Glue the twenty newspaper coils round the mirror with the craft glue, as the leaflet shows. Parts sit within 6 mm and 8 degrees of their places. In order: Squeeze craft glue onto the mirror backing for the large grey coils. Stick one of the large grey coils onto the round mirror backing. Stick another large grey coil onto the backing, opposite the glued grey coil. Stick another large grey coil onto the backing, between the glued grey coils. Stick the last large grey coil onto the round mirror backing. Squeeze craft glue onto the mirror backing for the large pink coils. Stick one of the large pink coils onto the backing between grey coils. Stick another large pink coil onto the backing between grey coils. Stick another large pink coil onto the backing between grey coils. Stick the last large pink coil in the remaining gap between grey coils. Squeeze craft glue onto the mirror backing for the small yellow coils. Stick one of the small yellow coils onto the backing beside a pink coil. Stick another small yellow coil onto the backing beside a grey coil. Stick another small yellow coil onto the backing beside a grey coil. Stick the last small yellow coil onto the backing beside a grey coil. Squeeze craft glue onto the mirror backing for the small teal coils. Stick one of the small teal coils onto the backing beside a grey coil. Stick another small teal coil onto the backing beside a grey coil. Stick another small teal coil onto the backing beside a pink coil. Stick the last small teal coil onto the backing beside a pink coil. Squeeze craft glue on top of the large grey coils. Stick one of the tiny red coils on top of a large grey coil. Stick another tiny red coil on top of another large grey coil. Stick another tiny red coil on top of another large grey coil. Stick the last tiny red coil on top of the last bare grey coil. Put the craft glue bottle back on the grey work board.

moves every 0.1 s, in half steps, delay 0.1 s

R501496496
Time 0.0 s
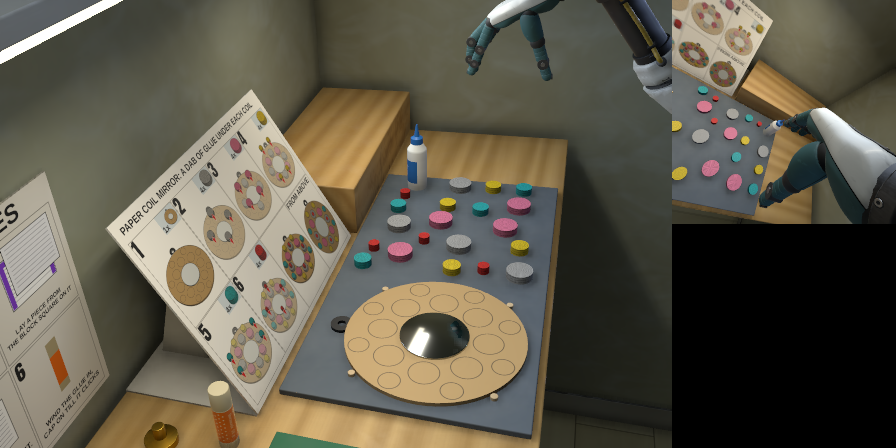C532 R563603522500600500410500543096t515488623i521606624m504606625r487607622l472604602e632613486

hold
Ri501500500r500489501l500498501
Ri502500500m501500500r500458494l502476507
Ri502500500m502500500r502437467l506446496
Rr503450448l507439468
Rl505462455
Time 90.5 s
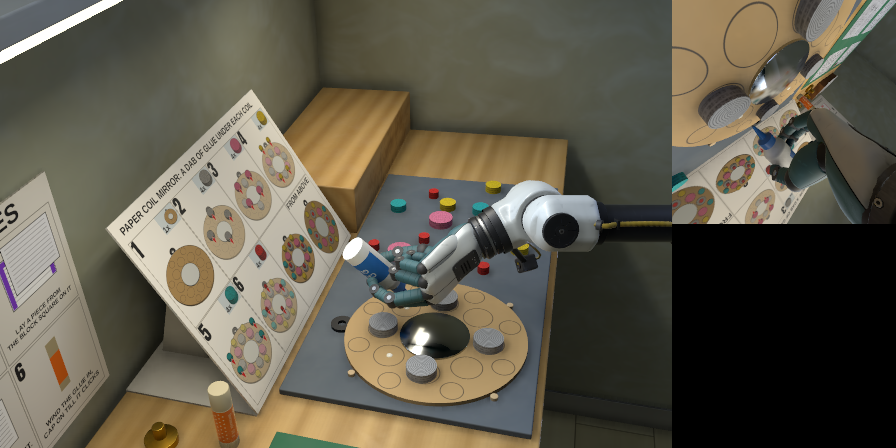C532 R510646451411515543465539415030t515523624i524568625m506568625r490543556l478542551e639621437

R568490474501500509500
R572496474501498509500
R569506475501498509500
R562514479502500507500
R544524485500500504500
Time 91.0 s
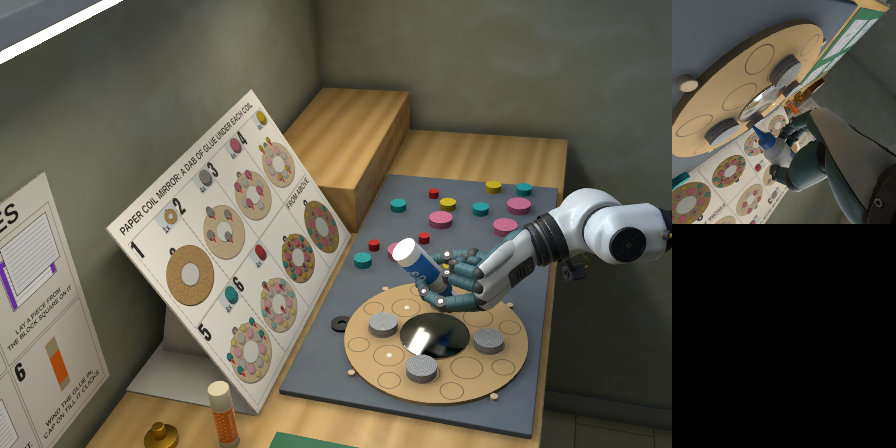C532 R525646446410509543463537415030t515523624i524568625m506568625r490543556l478542551e653618436

R527530491
R510528495
R501522496
R497512497
hold
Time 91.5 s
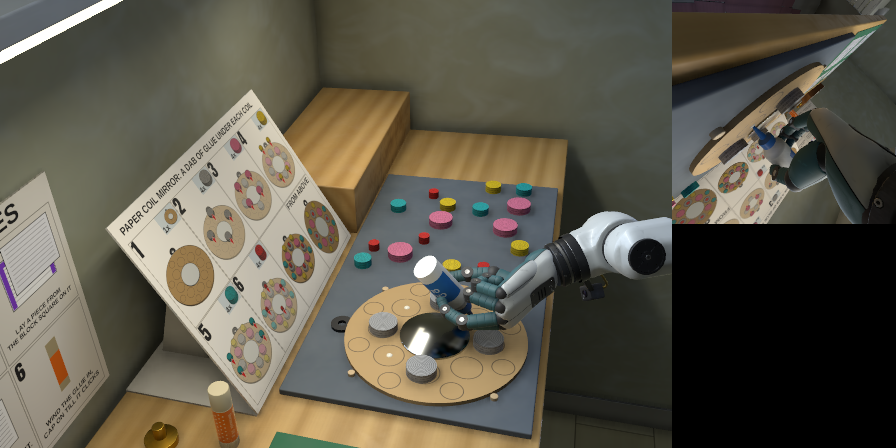C532 R530652444410508543463537415030t515523624i524567625m506568625r490543556l478542551e659616434

R499500497500500500500
R501498498
R501488498
R499478497
R495468490500496500500
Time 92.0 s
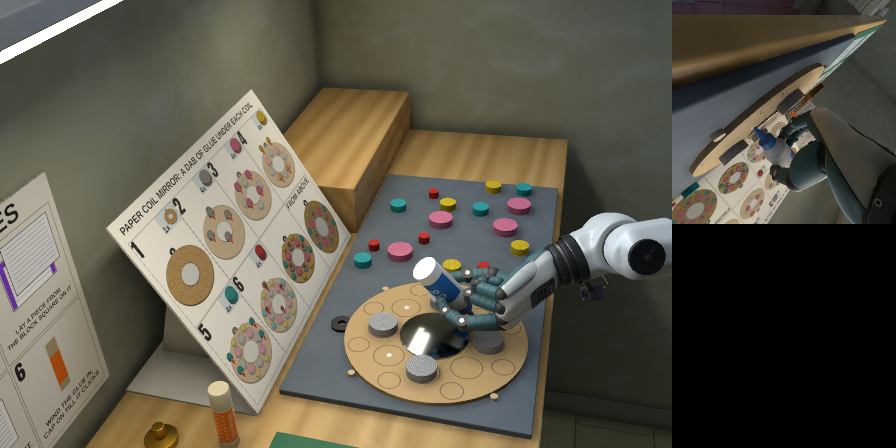C532 R531651444410508543463537415030t515523624i524567625m506568625r490543556l478542551e659616434

R493466480500490500500
R489470462502484501500
R486478447502480501500
R484486436499476502500
R483492433500472500500
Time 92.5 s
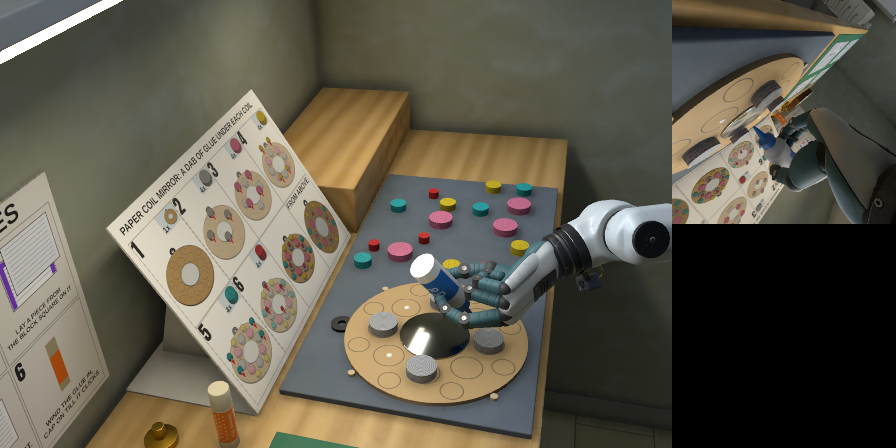C532 R528646436406507533472537411030t515523624i524567625m506568625r490543556l478542551e659616435

R483496432500470500500
R483500432500472500500t503520495m499490497
R487508437498474499500
R488516446500478500500
R493524463501484498500
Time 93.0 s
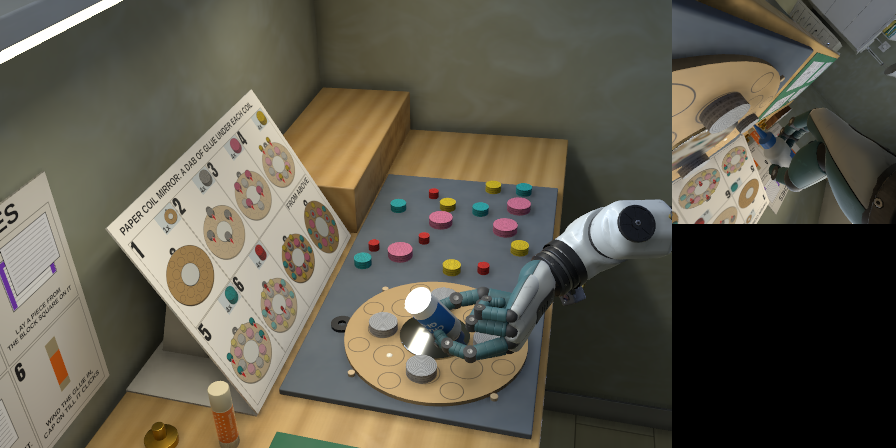C532 R525647419401507510493537407030t517523624i524568625m506568625r490543556l478542551e652620431

R495526479
R499524491
R499518497500498500500
hold
R498502499t500520495
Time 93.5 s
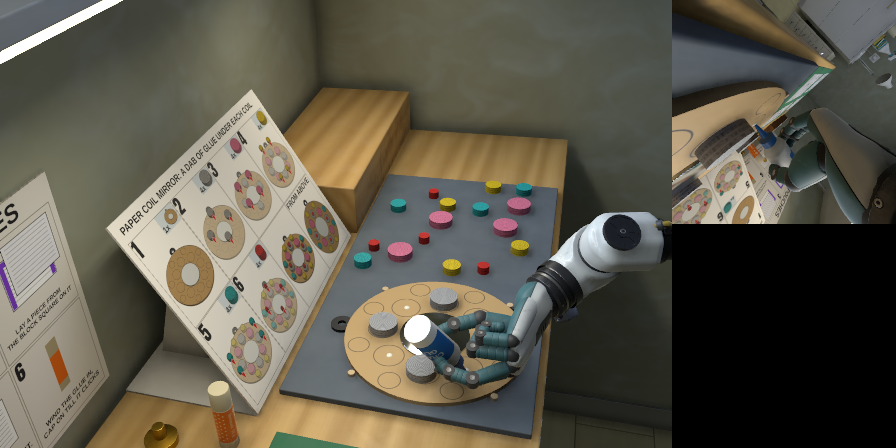C532 R524652416400507506497537407030t516523624i524568625m506568625r490543556l478542551e650621429

hold
hold
hold
hold
R497486497
R493472495498500499500
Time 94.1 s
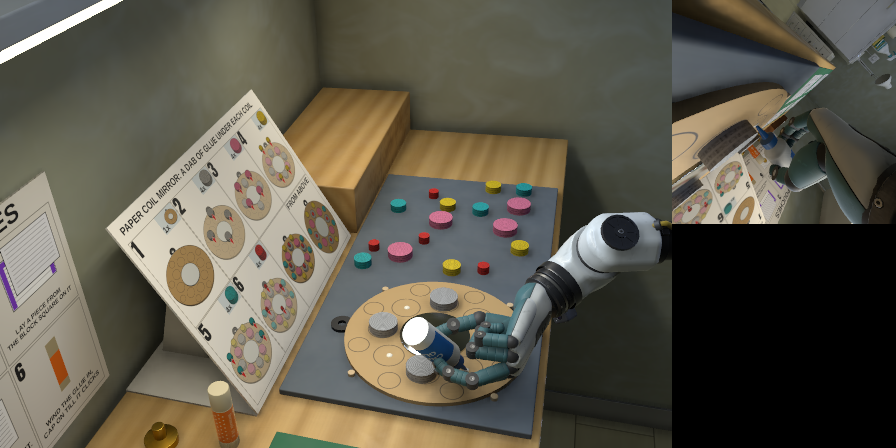C532 R524652416400507506497537407030t515523624i524568625m506568626r490543556l478542551e650621429

R489466494491504495500
R488470493483508489500
R488474493475512482500
R485476494470512478500
R485478494468514477500
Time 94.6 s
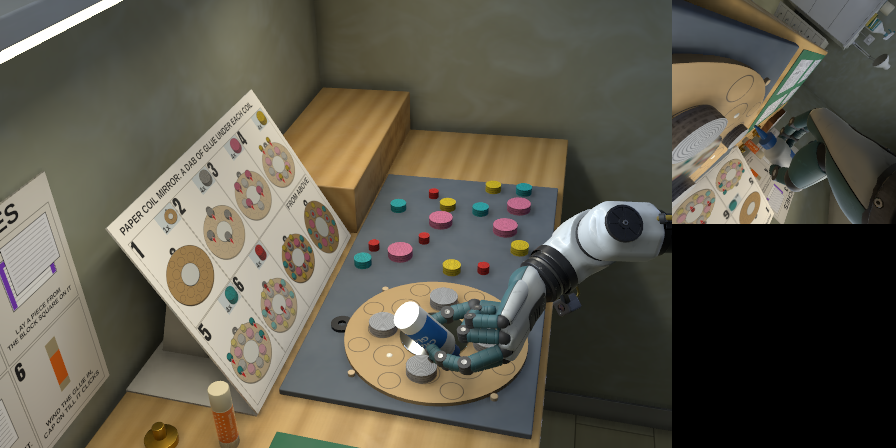C532 R522646415402517510495525403030t515523624i524568625m506568626r490543556l478542551e649622428

R483480494465514478500
R483482494465514478500
R481482493466514476500
R481482493466514476500
R481484493466514476500
